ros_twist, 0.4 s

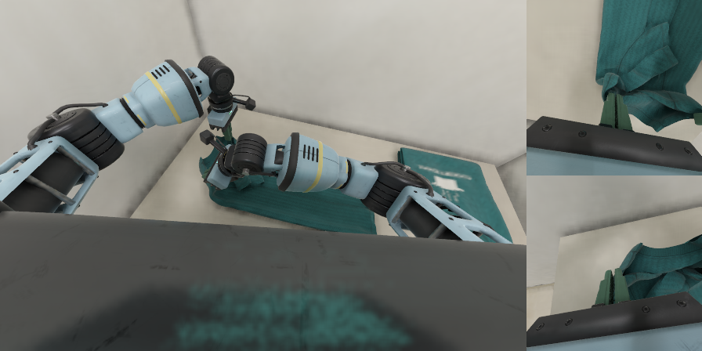R 412 191 927, 16 68 -72, 97 -22 1, 4. L 576 156 926, 0 2 -100, -98 22 1, 2. Base. Camera 141 5 1373, 53 4 -85, 7 -100 0

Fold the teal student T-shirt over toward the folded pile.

right_twist: {linear: {x: -0.010, y: -0.059, z: 0.056}, angular: {x: 0.00, y: 0.00, z: 0.00}}
right_gripper: {position: 0.006}
left_twist: {linear: {x: -0.010, y: -0.059, z: 0.058}, angular: {x: 0.06, y: -0.02, z: 0.00}}
left_gripper: {position: 0.000}
cmd_vel: {linear: {x: 0.000, y: 0.000}, angular: {z: 0.000}}
